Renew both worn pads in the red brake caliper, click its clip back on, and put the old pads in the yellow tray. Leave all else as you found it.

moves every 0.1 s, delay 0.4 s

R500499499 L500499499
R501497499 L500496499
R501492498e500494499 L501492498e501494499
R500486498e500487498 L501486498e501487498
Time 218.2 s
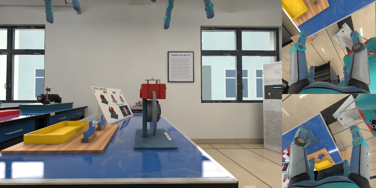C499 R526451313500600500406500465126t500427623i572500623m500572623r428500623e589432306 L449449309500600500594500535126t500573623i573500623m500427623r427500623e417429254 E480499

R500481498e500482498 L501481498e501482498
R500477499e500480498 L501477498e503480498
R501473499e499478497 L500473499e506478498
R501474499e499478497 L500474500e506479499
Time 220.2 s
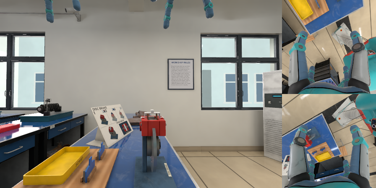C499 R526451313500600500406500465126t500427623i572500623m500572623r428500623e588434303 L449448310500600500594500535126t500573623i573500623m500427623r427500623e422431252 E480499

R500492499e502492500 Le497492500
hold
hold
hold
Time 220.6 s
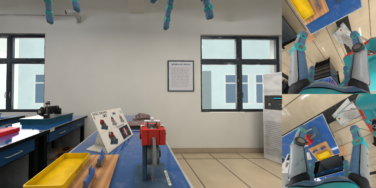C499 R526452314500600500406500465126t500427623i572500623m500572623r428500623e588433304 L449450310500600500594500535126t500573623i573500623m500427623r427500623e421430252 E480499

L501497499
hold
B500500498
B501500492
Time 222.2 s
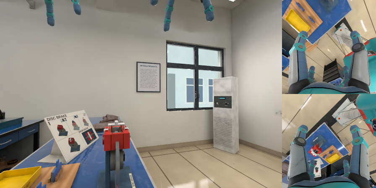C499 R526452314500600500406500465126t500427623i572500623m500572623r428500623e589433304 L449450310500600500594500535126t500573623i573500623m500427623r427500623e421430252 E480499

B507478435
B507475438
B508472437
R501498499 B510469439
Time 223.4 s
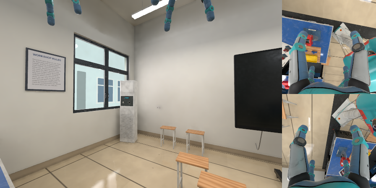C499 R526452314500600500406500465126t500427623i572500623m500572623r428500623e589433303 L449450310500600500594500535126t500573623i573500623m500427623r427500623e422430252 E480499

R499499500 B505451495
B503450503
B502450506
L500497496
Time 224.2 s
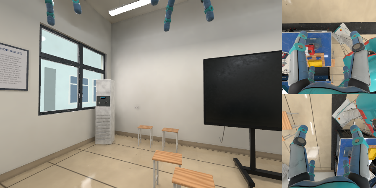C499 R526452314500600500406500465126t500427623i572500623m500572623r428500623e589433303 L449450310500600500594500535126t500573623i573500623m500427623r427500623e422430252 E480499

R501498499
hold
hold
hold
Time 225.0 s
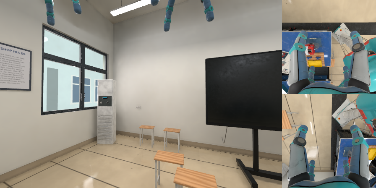C499 R526452314500600500406500465126t500427623i572500623m500572623r428500623e589433303 L449450310500600500594500535126t500573623i573500623m500427623r427500623e422430252 E480499

L499499500 E588525
E617533
L499498498 E638539
E650542
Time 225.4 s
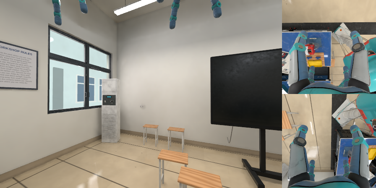C500 R534452311500600500403500474126t500427623i572500623m500572623r428500623e595433295 L457449315500600500597500526126t500573623i573500623m500427623r427500623e424430260 E486500

E651543
E643540
E624535
E597527
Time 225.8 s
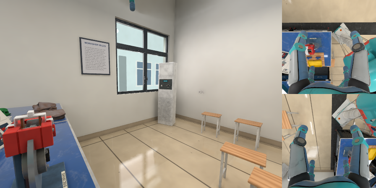C509 R573448281500600500404500529126t500427623i572500623m500572623r428500623e617429235 L510446325500600500596500471126t500573623i573500623m500427623r427500623e453426296 E517509

E563518
hold
hold
hold
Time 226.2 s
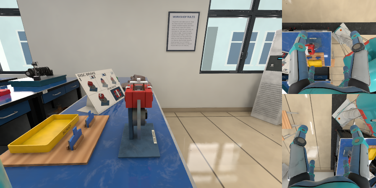C518 R592445234500600500435500576126t500427623i572500623m500572623r428500623e603425172 L562442306500600500565500424126t500573623i573500623m500427623r427500623e498422312 E550519

L500498499
hold
L499498499
Lt500499500i499500500m500501500r501500500
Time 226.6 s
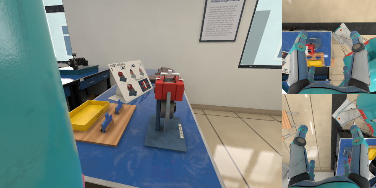C520 R592444225500600500444500583126t500427623i572500623m500572623r428500623e596425161 L570441299500600500556500417126t500573623i573500623m500427623r427500623e508422312 E557521

L496502504500502500500t500491500i491500500m500509500r509500500
L493509511500504500500t500488500i488500500m500512500r512500500e488499515
L488518522500507500500t500489500i489500500m500511500r511500500e479498525
L482525531500510500500t500492500i489500500m500511500r511500500e473502533
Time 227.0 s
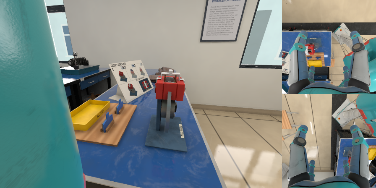C520 R592444224500600500444500583126t500427623i572500623m500572623r428500623e596425161 L571441299500600500556500417126t500572623i573500623m500427623r427500623e508422312 E557521

L478531537500512500500t500494500i489500500m500511500r511500500e471510539
L477533541500513500500t500495500i489500500m500511500r511500500e470516540
L477533542500513500500t500495500i489500500m500511500r511500500e470519537
L476533541500513500500t500494500i489500500m500511500r511500500e471520532
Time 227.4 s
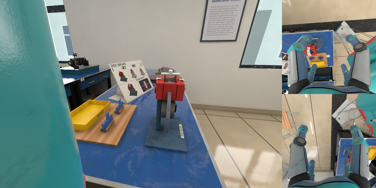C520 R592444224500600500444500583126t500427623i572500623m500572623r428500623e596425161 L567448305500600500549500413107t500560623i560500623m500440623r440500623e503421318 E557521

L475533541500513500500t500492500i489500500m500511500r511500500e469520529
L474533541500513500500t500491500i488500500m500512500r512500500
L474534540500513500500t500491500i488500500m500512500r512500500
L475536539500513500500t500491500i488500500m500512500r512500500
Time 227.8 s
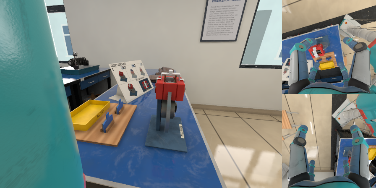C520 R592444224500600500444500583126t500427623i572500623m500572623r428500623e596425161 L556465326500600500528500404085t500552624i546500624m500454624r454500624e486430338 E557521

L476535539500513500500t500488500i494500500m500506500r506500500
L477534540500513500500t500488500i494500500m500506500r506500500
L478533539500512500500t500488500i496500500m500504500r504500500
L479531538500512500500t500492497i485500495m500515495r515500495
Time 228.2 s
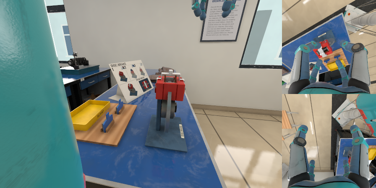C520 R592444224500600500444500583126t500427623i572500623m500572623r428500623e596425161 L544481344500600500508500400060t500541624i532500624m500468624r468500624e473439348 E557521

L482524531500510500500t500496500i498500500m500502500r502500500
L487516521501507500500t500498500i501500500m500499500r499500500
L493508511501504500500
L497502504
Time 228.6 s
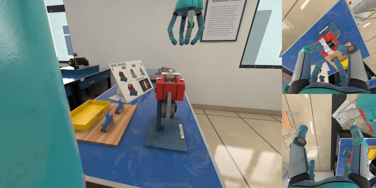C520 R592444224500600500444500583126t500427623i572500623m500572623r428500623e596425161 L535497361500600499489499401039t500527623i525500623m500475623r475500623e463448353 E557521

L499499501
hold
L499498500
hold
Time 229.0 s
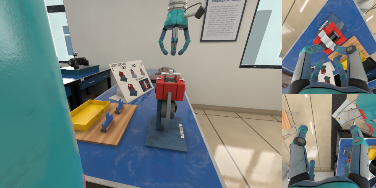C520 R592444224500600500444500583126t500427623i572500623m500572623r428500623e596425161 L531502367500600500482500402037t500526623i525500623m500475623r475500623e460450354 E557521

hold
hold
hold
L499497499
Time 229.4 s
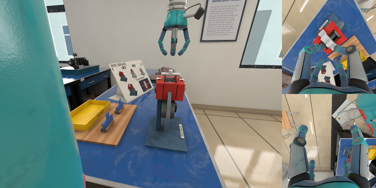C520 R592444224500600500444500583126t500427623i572500623m500572623r428500623e596425161 L531502368500600500482500402038t500525623i526500623m500474623r474500623e460450354 E557521

L499496498
hold
hold
L499498500
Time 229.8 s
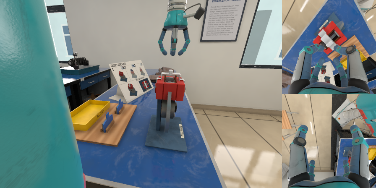C520 R592444224500600500444500583126t500427623i572500623m500572623r428500623e596425161 L531502368500600500482500402038t500525623i526500623m500474623r474500623e460450354 E557521

hold
L499504500
L499516499500501500500
L499525499
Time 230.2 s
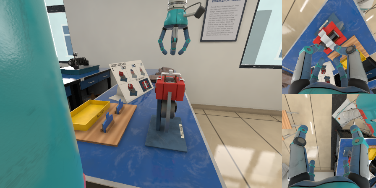C520 R592444224500600500444500583126t500427623i572500623m500572623r428500623e596425161 L531501367500600500482500402038t500525623i526500623m500474623r474500623e460450354 E557521

L499529499499501499500
L499527498t500495500i496500500m500504500r504500500
L498520499
L499512499t500495500i496500500m500505500r504500500
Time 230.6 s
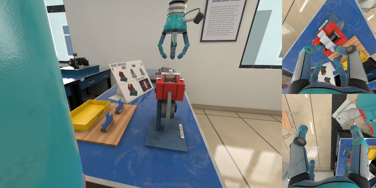C520 R592444224500600500444500583126t500427623i572500623m500572623r428500623e596425161 L531508367500600500482500402038t500525623i526500623m500474623r474500623e460452355 E557521

Lt500495500i495500500m500505500r505500500
L500500499t500495500i495500500m500505500r505500500
Lt500501500i495500500m500499500r505500500
Li495500500m500500499r505500500
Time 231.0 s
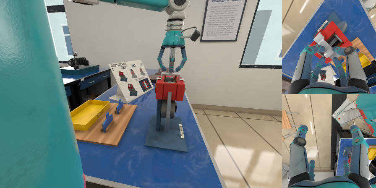C520 R592444224500600500444500583126t500427623i572500623m500572623r428500623e596425161 L531518367500600499481499402031t500521623i523500623m500477623r477500623e459456356 E557521

Lt500501499i495500500r505500500
Li495500500r505500500
Li495500500r505500500
L499499499i495500500m500499500r505500500
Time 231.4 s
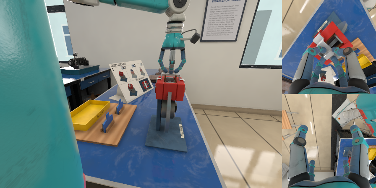C520 R592444224500600500444500583126t500427623i572500623m500572623r428500623e596425161 L531518367501600499481499402029t500521624i517500623m500478623r483500623e459456356 E557521

Li495500500r501500500
Lt500495498i492500496m500507498r508500496
Lt500484492i477500484m500523488r523500484
Lt500475485i466500471m500535477r535500471
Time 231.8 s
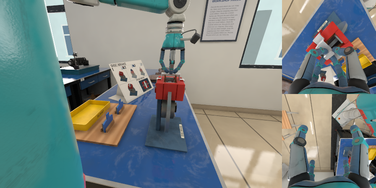C520 R592444224500600500444500583126t500427623i572500623m500572623r428500623e596425161 L531519367501600499481500402029t500521623i513500624m500478623r487500624e459456356 E557521

L499498500t500474482i464500466m500536472r537500466
L499496500i465500467m500536473r536500467
L499495500t500475483r536500468
L499493500
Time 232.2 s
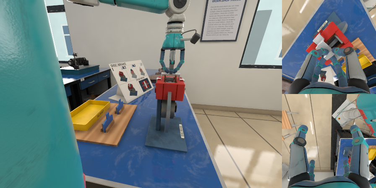C520 R592444224500600500444500583126t500427623i572500623m500572623r428500623e596425161 L531519367501600499481499402024t500518622i510500623m500481622r489500622e459456356 E557521

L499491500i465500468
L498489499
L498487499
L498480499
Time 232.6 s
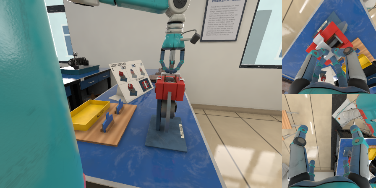C520 R592444224500600500444500583126t500427623i572500623m500572623r428500623e596425161 L531519367500600499481499402023t500518621i510500622m500481622r489500622e459456356 E557521

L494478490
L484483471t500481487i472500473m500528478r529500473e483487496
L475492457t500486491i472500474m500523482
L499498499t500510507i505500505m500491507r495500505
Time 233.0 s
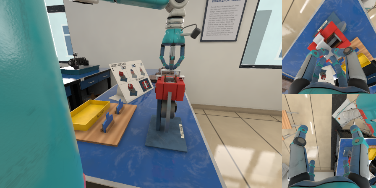C520 R592444224500600500444500583126t500427623i572500623m500572623r428500623e596425161 L530513367501600499481500402010t500512619i504500619m500488619r495500619e458454356 E557521

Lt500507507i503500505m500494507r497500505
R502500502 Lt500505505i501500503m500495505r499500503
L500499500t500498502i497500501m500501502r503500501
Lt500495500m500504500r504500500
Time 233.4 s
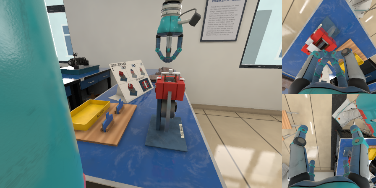C520 R592443224500600500444500583126t500427623i572500623m500572623r428500623e597425162 L526508359501600500481500402004t500509618i504500620m500492618r495500620e454451355 E557521

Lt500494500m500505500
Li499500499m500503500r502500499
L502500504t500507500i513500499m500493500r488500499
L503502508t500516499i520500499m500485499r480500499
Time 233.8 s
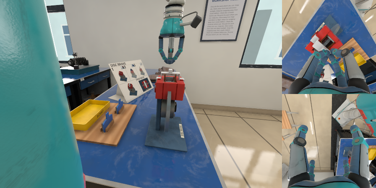C520 R592444224500600500444500583126t500427623i572500623m500572623r428500623e596425161 L527509361501600499481499402010t500512624i505500624m500488623r494500624e455451355 E557521

L504504511501500500500
L506506512
L505510509
L502513505t500499500i499500500m500500501r501500500
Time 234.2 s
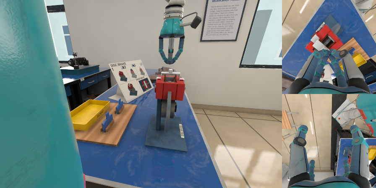C520 R592444224500600500444500583126t500427623i572500623m500572623r428500623e596425161 L528510363501600499481499402019t500516624i513500623m500485623r487500623e456452355 E557521

L500512502t500495500i495500500m500504500r505500500
L499510500
L499506499t500495500i495500500m500506500r506500500
L499502499t500495500i495500500m500505500r506500500
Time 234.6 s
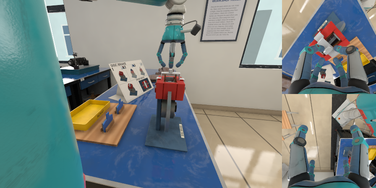C520 R592444224500600500444500583126t500427623i572500623m500572623r428500623e596425161 L530514367500600500481500402037t500526623i525500623m500475623r475500623e459454356 E557521

Lt500499500i495500500m500505500r506500500
Li494500500m500500499r506500500
Lt500501499i494500499r506500499
Li494500499r506500499
